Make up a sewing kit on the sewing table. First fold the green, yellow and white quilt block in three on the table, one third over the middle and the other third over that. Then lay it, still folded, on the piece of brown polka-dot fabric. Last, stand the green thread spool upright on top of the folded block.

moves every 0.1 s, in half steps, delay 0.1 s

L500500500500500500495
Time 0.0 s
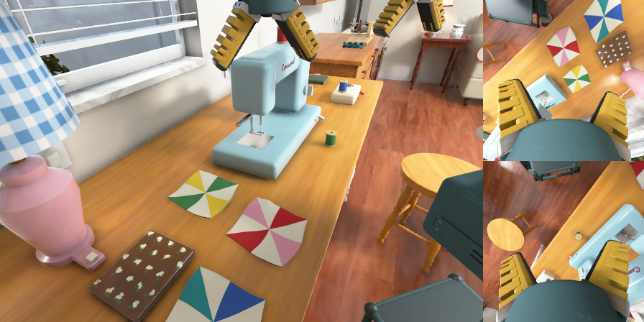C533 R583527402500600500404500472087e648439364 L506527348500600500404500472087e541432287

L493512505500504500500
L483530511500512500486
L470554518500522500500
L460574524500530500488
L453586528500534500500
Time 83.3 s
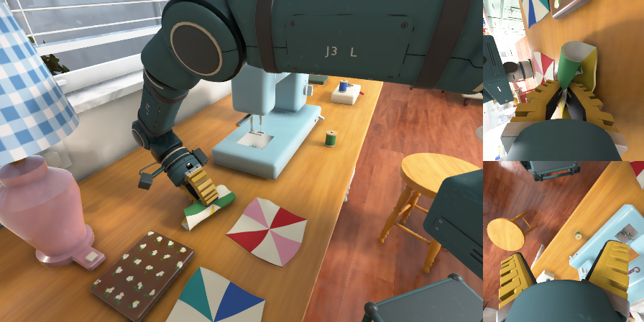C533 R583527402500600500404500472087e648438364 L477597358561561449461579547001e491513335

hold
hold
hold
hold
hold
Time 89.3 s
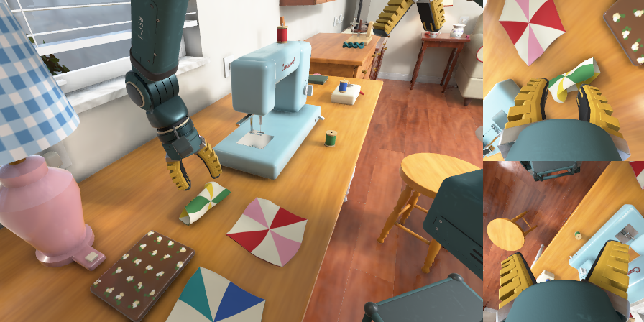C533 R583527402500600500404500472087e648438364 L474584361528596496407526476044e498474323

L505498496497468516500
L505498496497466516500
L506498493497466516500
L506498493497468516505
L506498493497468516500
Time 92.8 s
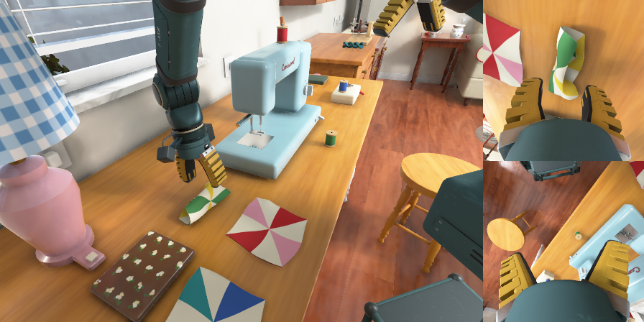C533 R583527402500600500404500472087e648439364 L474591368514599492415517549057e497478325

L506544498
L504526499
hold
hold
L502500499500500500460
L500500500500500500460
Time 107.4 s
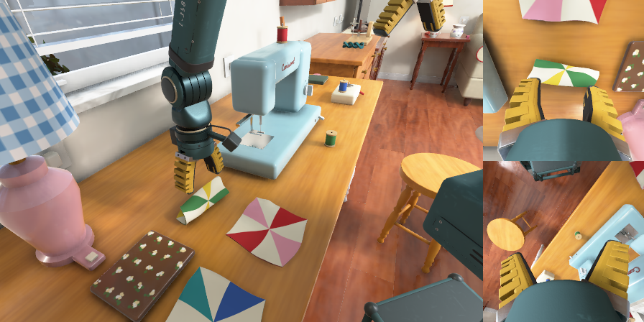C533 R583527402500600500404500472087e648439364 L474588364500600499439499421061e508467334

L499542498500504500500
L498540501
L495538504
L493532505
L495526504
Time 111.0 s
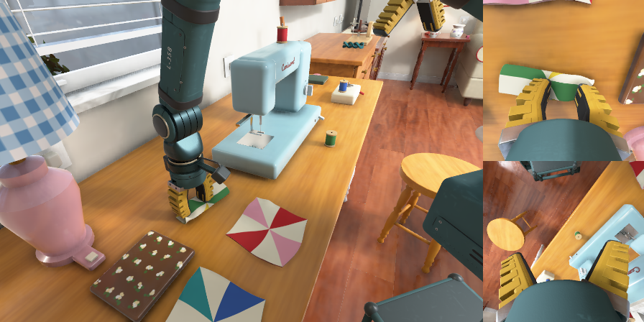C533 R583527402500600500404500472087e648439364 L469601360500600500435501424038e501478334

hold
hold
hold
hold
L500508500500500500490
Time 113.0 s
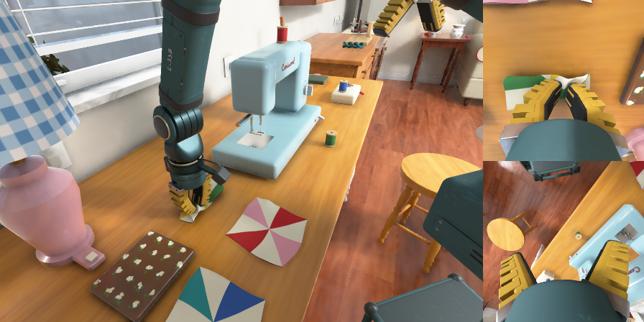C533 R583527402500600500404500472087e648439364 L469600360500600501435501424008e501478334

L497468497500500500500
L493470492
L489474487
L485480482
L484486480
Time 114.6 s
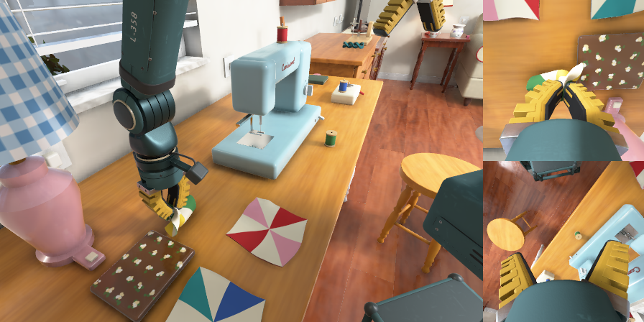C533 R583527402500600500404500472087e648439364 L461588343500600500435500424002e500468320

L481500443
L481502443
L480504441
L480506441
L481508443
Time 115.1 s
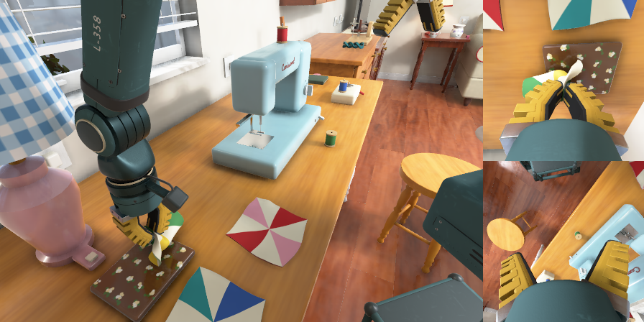C533 R583527402500600500404500472087e648439364 L456588328500600500435500424002e498468310

L482508447
L486508456
L490504474
hold
hold
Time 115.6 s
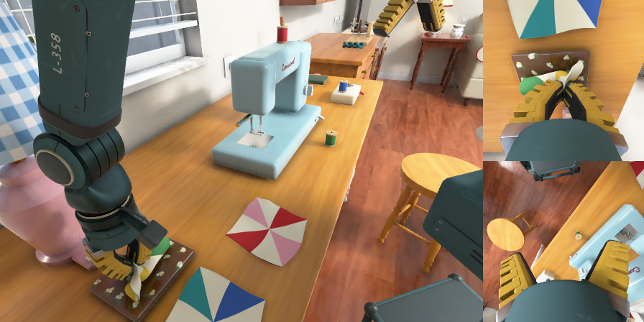C533 R583527402500600500404500472087e648439364 L452590316500600500435500424002e495470303

hold
hold
L502502499501506502500
L504502500502512506500
L506502500504518509500
L506502498504522509500
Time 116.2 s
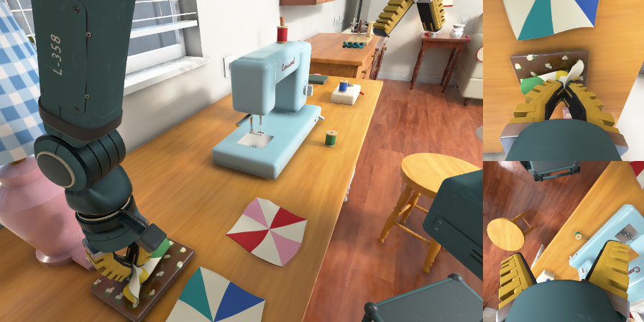C533 R583527402500600500404500472087e648439364 L452590316499600501432500427002e496469303

L507502497504526511500
L507502497504526511500
L507502497504524511500
L506502498505522509500
L504502499505518507500
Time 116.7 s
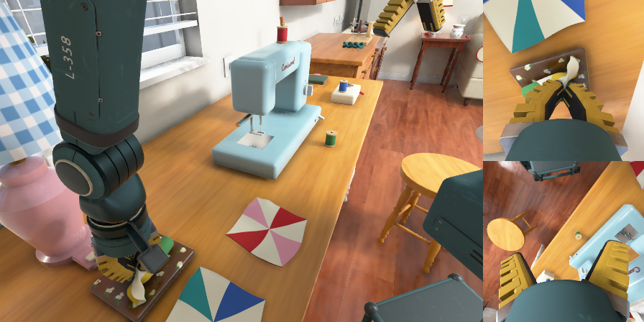C533 R583527402500600500404500472087e648439364 L454591315490599506418495443002e496468299

L503502497504512505500
L502500499
hold
hold
hold
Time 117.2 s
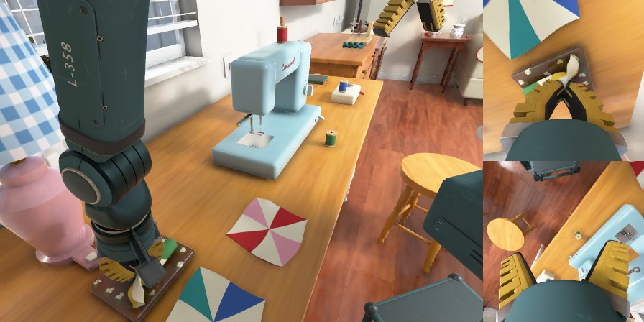C533 R583527402500600500404500472087e648439364 L455591315487599510413493451002e496467296

L494510502491492488500
L487518505486484480500
L485522510486482480500
L488520507490486485500
L493512505
hold
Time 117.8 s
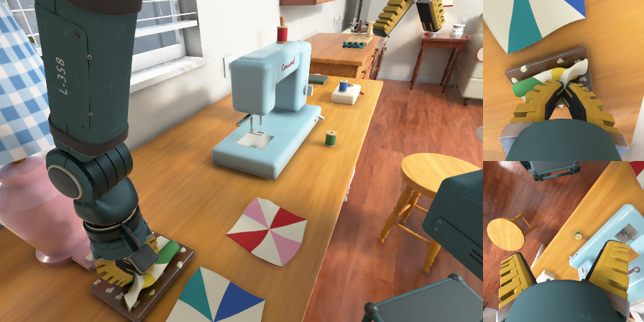C533 R583527402500600500404500472087e648439364 L452595316499600500419500442002e493473302

hold
hold
L500502500
L500506500
L500510500
L500510500
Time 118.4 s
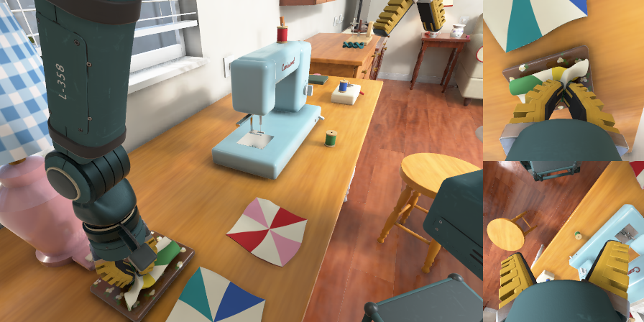C533 R583527402500600500404500472087e648439364 L452596316500600500419500441002e493474303

L500512500
L500512500
L500512500
L500510500
L500500500
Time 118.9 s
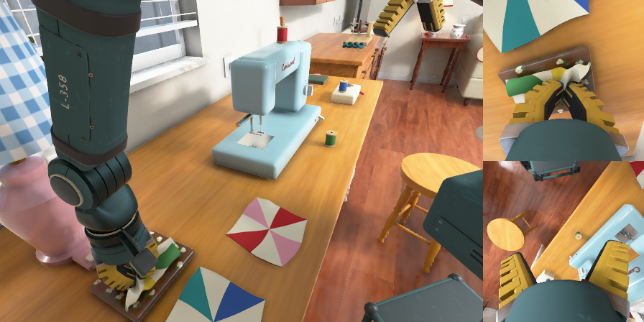C533 R583527402500600500404500472087e648439364 L452598316500600500419500441002e492476303

L500498500
hold
hold
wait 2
L500502500500490500500
L500500500500480500500
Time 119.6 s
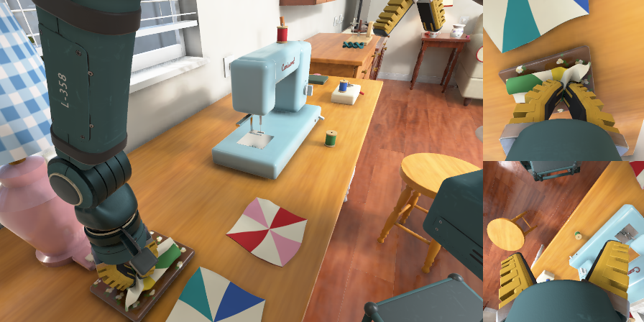C533 R583527402500600500404500472087e648439364 L452598316500600500419500441002e492476303

L500500500500474500500
L500500500500472500511
L500502500500476500500
L499502498500480500523
L497500499500484500500
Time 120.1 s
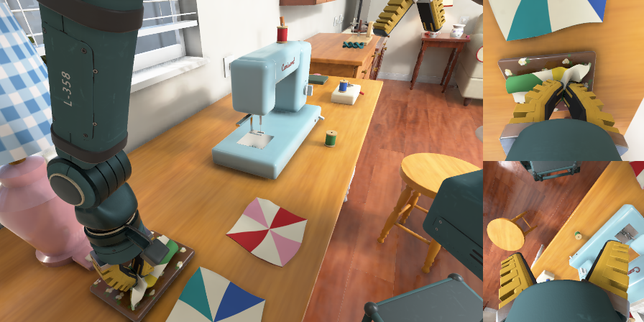C533 R583527402500600500404500472087e648439364 L452598316500600500433500426002e492476305

L497500497500490500532
L498500494500494500500
L497500493500498500506
L498500494
L497500497
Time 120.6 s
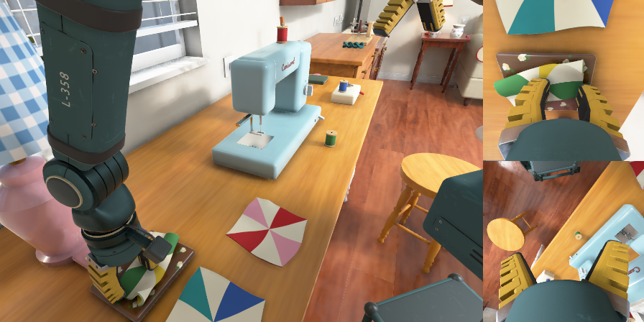C533 R583527402500600500404500472087e648439364 L451598315500600500440500420043e492476305

L497500497
hold
L499500498
hold
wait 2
L500482500500500500497
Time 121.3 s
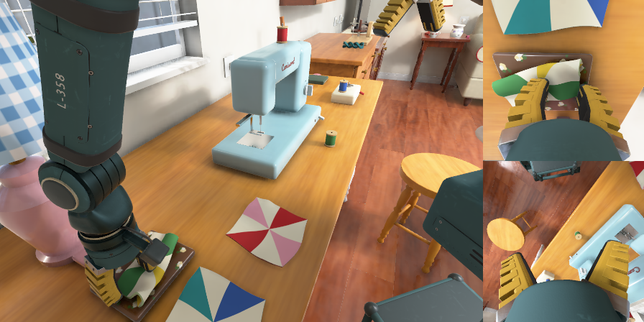C533 R583527402500600500404500472087e648439364 L451598314500600500440500420044e492476304

L503466501
L506466504500508500500
L508478505500516500500
L507486506499524498500
L507490506499532498500
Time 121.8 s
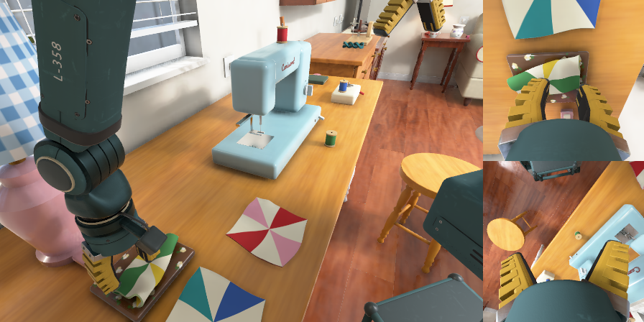C533 R583527402500600500404500472087e648439364 L452591315500600500434500425042e495471303

L509492507500536500500
L511492507500536500500
L511492507500536500500
L511494507500536500500
L511496507500536500500
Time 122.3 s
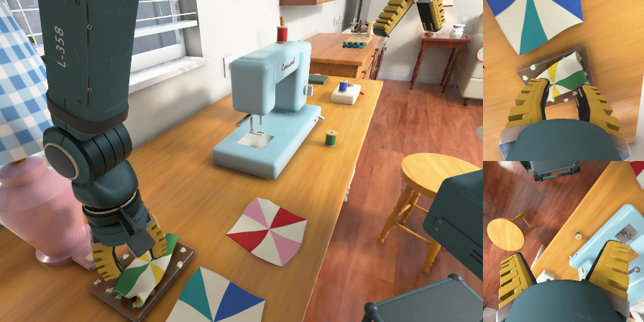C533 R583527402500600500404500472087e648439364 L455589317500600500414500450042e496468302

L509494507500536500500
L509494507500534500500
L511494507500536500500
L511494507500536500500
L509494507500536500500
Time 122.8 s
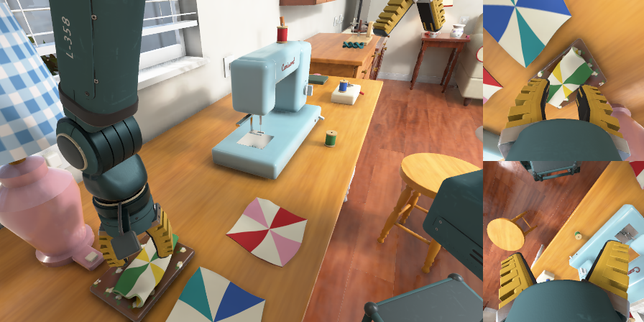C533 R583527402500600500404500472087e648439364 L457588319500600500402500480042e497467300

L510494509500536500500
L511494507500534500500
L511494507500534500500
L509494507500534500500
L506498504500522500500
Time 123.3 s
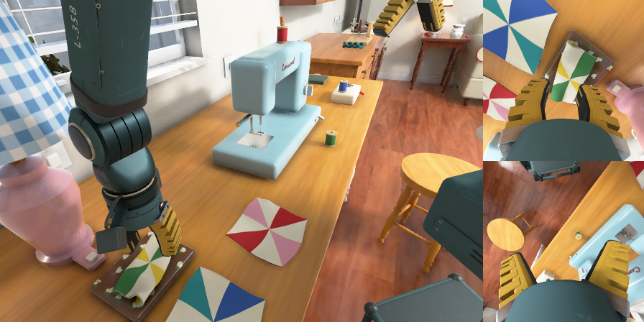C533 R583527402500600500404500472087e648439364 L460586321500600500401500512042e498465299

hold
hold
hold
L500520496499506498486
L501538491499512498500
L501548491
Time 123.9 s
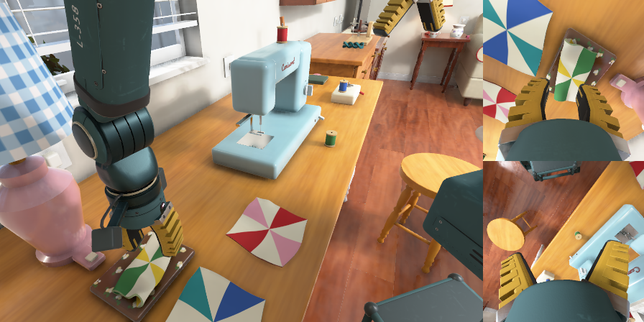C533 R583527402500600500404500472087e648439364 L460587321500600500402500520042e498466299

L500542496
L500526500
L500508500
L500500500
hold
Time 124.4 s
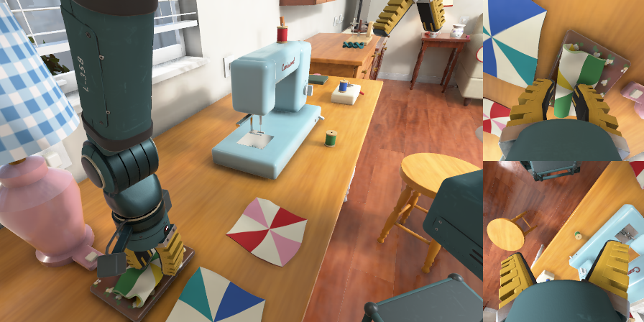C533 R583527402500600500404500472087e648439364 L460596320500600499403501524030e494472300

hold
hold
L500502500
L500506500
L500510500
L500510500
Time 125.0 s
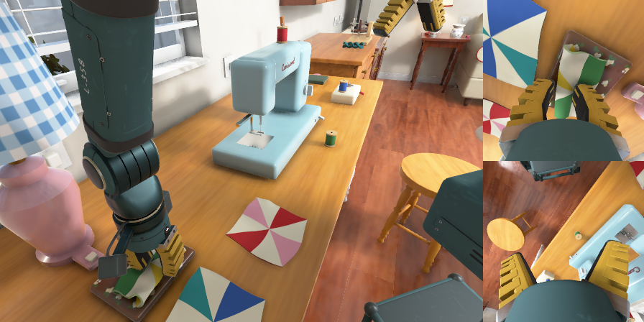C533 R583527402500600500404500472087e648439364 L461596320500600499403500524030e494472300

L500510500
L500510500
L500510500
L500500500
hold
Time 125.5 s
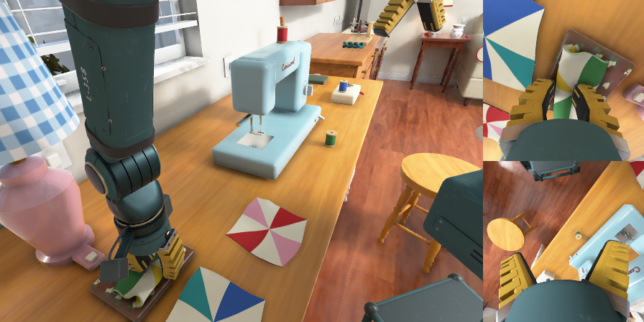C533 R583527402500600500404500472087e648439364 L460598320500600500403500524029e493474300

hold
hold
hold
hold
L502502499
L504502499500502500491
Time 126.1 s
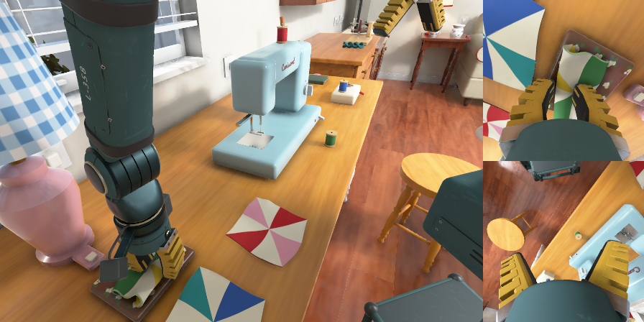C533 R583527402500600500404500472087e648439364 L460598320500600500403500524030e493473300

L506502498
L507502497500500500483
L508502499
L508502499500500500482
L508502499
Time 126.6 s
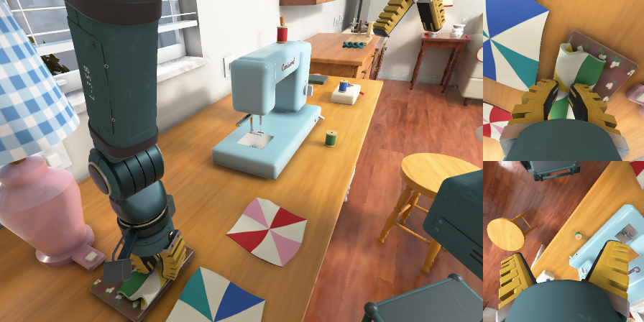C533 R583527402500600500404500472087e648439364 L462598319500600500403500524015e493473300

L507502497
L506502498
L504504499
hold
hold
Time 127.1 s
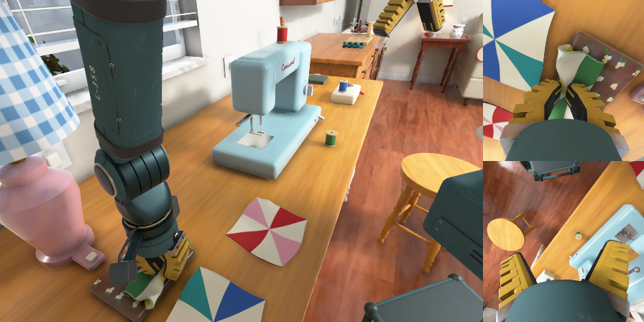C533 R583527402500600500404500472087e648439364 L463598319500600500403500524008e494472301

hold
hold
L500502500
L500500500
L500496500
L498490501
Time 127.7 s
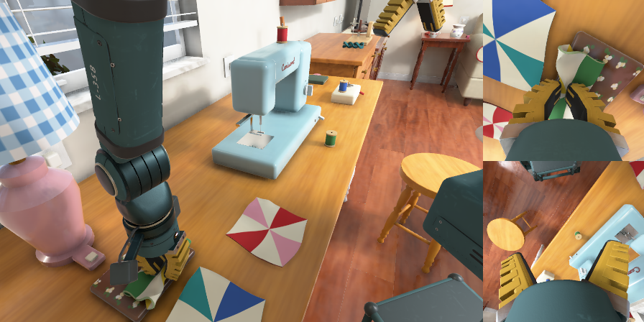C533 R583527402500600500404500472087e648439364 L464598319500600500403500524008e494472301

L496484500
L492480501
L493482503502500499492
L493486503
L494492500
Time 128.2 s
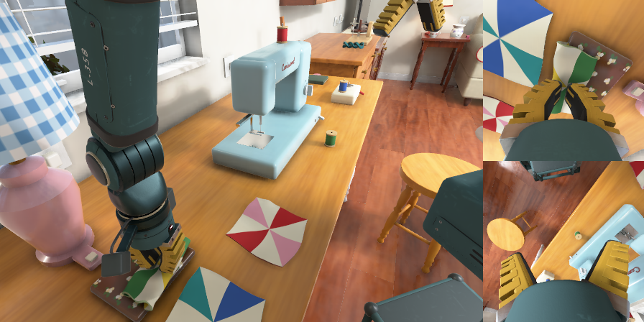C533 R583527402500600500404500472087e648439364 L462594319500600500403500524008e495470299

hold
hold
L485502506500508500500
L475506512500516500500
L473516512498516501500
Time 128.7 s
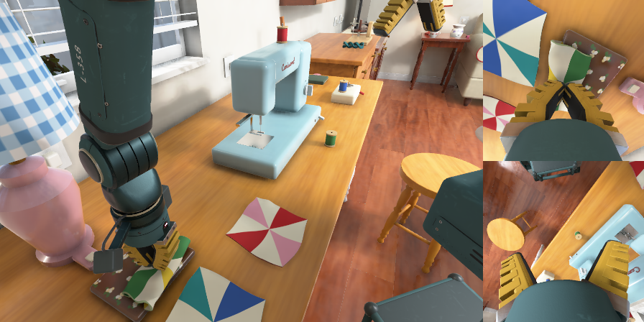C533 R583527402500600500404500472087e648439364 L460593320500600500404500528000e495470298

L480522510498510501500
L489514506
hold
L500500500
hold
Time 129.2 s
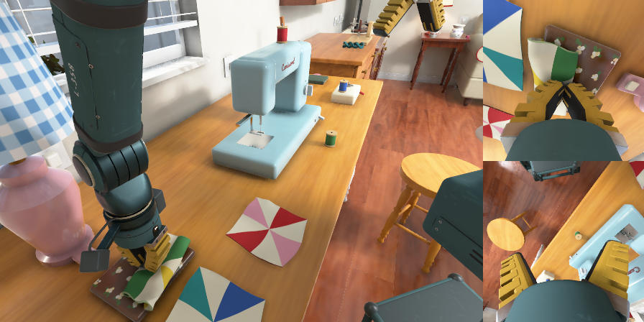C533 R583527402500600500404500472087e648439364 L456596322500600500406500534000e492474299

hold
L500504500
L500506500
L500510500
L500510500
L500510500
